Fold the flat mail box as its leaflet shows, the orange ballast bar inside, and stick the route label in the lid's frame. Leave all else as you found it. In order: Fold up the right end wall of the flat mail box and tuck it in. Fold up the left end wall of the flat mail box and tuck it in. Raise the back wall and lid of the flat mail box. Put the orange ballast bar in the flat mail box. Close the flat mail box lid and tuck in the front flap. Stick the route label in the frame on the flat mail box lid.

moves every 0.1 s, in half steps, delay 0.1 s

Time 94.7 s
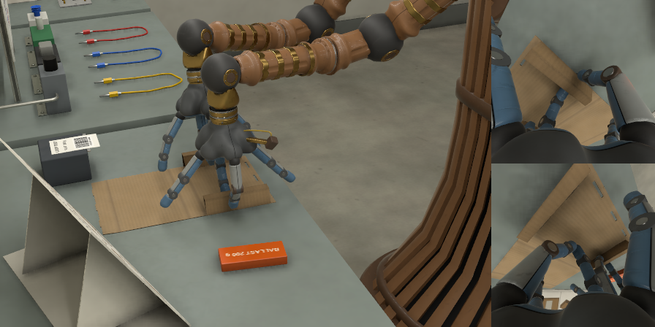C528 R471698628507597477530476408000t500496677i616500677m500509680r385500677e541647715 L483703592502600495532494405031t500525679i644500660m500475679r356500659e573635648

Lr498500498
hold
L504498502
hold
L502498500
L502498498
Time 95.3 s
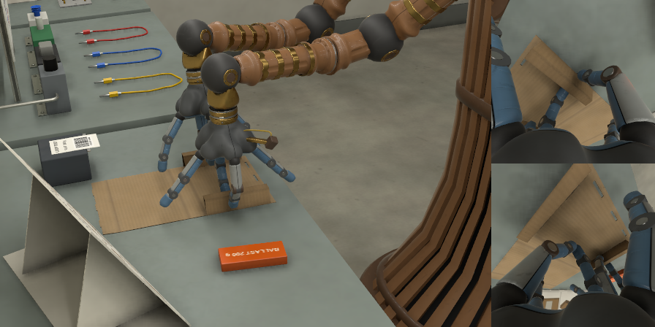C528 R471698628507597477530476408000t500496677i616500677m500509680r385500677e541647715 L483703592502600495531494405031t500525679i644500660m500475679r356500659e573635648

hold
R504502498 L502496500
R504516496500504500500 L498492502502504500500
R504532496 L494484502504506502500
R502536496500502502500 L496480500508502502500
R502532498500502502500 L502478498508500502500
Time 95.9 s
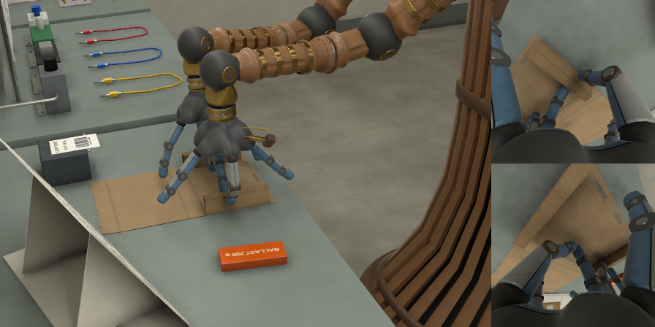C528 R471703627507597477529476407000t500496677i616500677m500509680r385500677e542648714 L482701593501600497529497404031t500525679i644500660m500475679r356500659e572634648

R502524500 L504484492
R504518500 L506494490
R504514498 L504502492
R504516498 L504508496e492496498
L502508496
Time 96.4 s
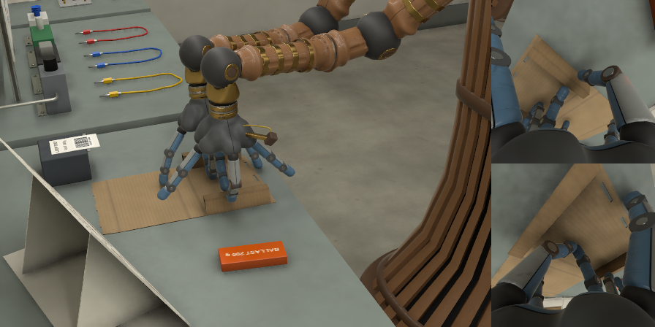C528 R471707627506597476528476407000t500497677i616500677m500509680r385500677e543648714 L482699591500600499529499404031t500525679i644500660m500475679r356500659e571633647

L502506494
L504504490
L504502488
R504516498 L507502484500500500500m500502499
L507502482m500504499
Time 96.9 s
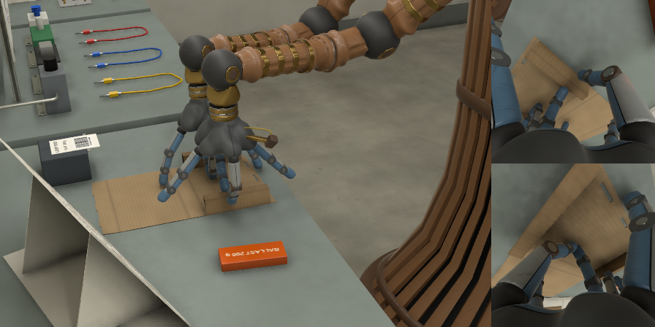C528 R471707627506597476528475407000t500497677i616500677m500509680r385500677e543649714 L483699590500600500529500404034t500525679i644500660m500472680r356500659e570633647

L507504484
L507504484m499508498
L509506484m499510497
Lm499513496
L507508486m499515494
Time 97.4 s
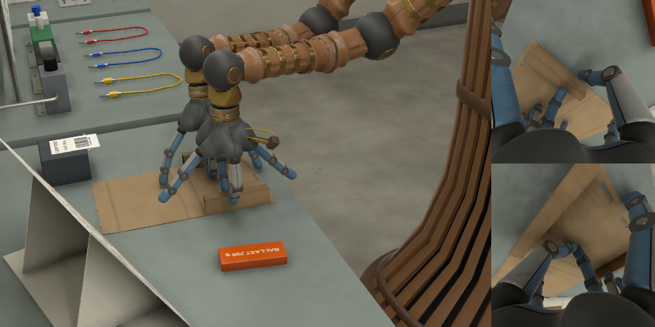C528 R471707627506597476528475407000t500497677i616500677m500509680r385500677e543649714 L483699588500600501529501404039t500525679i644500660m500467682r356500659e570633646

Lm500516494
Lm499518493
Lm499518493
hold
Lm500505498
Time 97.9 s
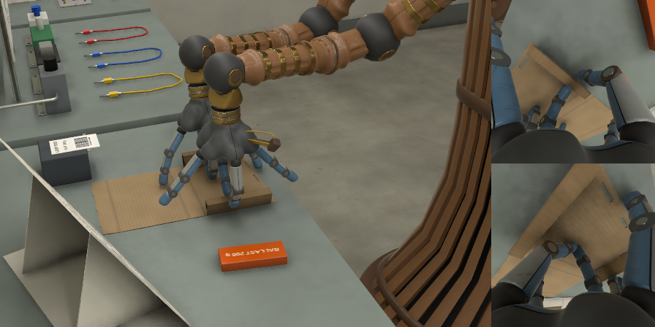C528 R471707627506597476528475407000t500497677i616500677m500509680r385500677e543649714 L484699587500600501529501404025t500525679i644500660m500481676r356500659e570634645

L502502498m500501500
Lm500499501
L502502498500500500500m500497501
L502502498510508502500m500496502
L502502496520518503500m500495502
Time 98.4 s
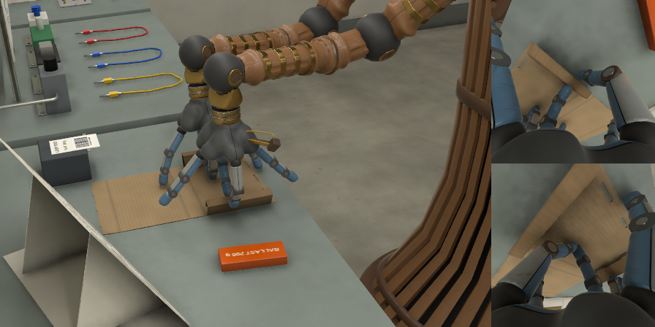C528 R471707627506597476528475407000t500497677i616500677m500509680r385500677e543649714 L484700587500600501528501404023t500525679i644500660m500482676r356500659e570634645

L502500494526522505500m500495502
L500500496528524505500m500495502
L500500496526524505500m500496502e471482465
L500500498526522505500m500497502
L498500500524522501500
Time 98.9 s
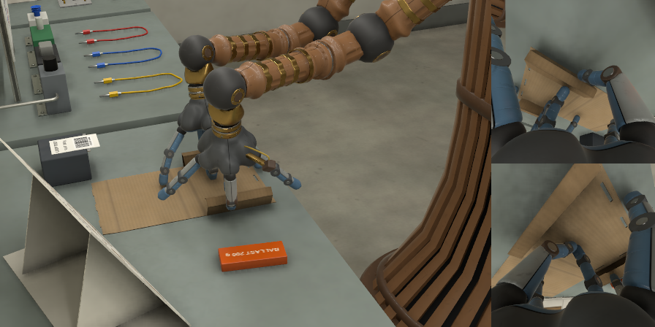C528 R471707627506597476528475407000t500497677i616500677m500509680r385500677e543649714 L483700587498597525506525403030t500525679i644500660m500475679r356500659e565631638

L500502498522522499500
L498502498522520499500
L498502498522520499500
L498502500520522499500m501500499
L498502502520522499500t500498499
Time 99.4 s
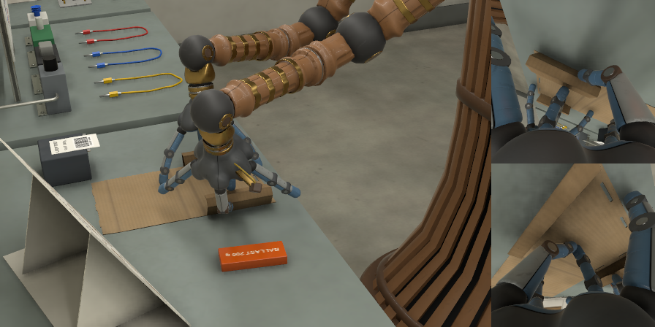C528 R471707627506597476528475407000t500497677i616500677m500509680r385500677e543649714 L483700587507589544487545412033t500526679i644500660m499474680r356500659e558627625

L498502502514528499500
L498502502506534498500m501501499
L496502504502536500500t500498499
L498502504500536502500m501502499
L500502504494530506500e492488496
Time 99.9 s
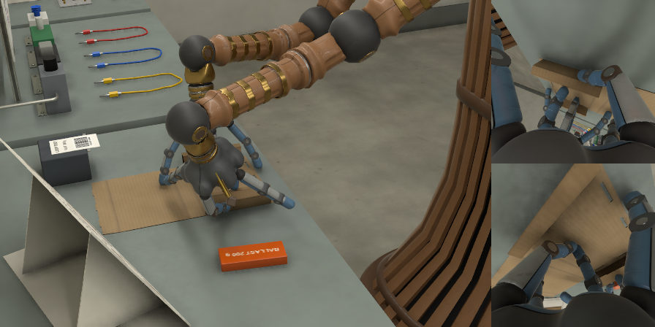C528 R471707627506597476528476407000t500497677i616500677m500509680r385500677e543649714 L483700588523585548463553424033t500525679i644500660m500473679r356500659e552621611

L500502504488520510500t500498500m501503500
L500502506484516511500m502504499
L502504506484516509500
L500502506490510508500m504504499
L500502504496504504500m506504499
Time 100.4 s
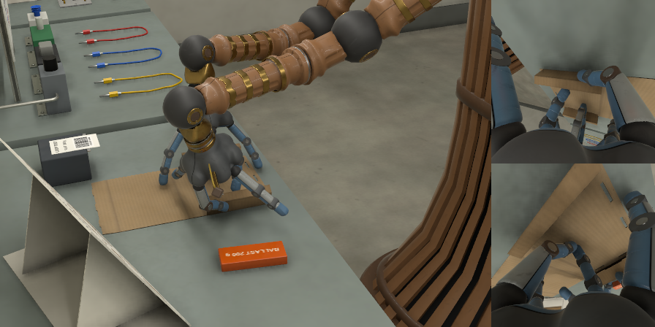C528 R471707627506597476528475407000t500497677i616500677m500509680r385500677e543648714 L483701588524591533446541427032t500525679i644500660m496474679r356500659e554623617

Lm506505498
Lm507505498
Lm508505498
L500502502506492498500
L498500502512482494500m509505498
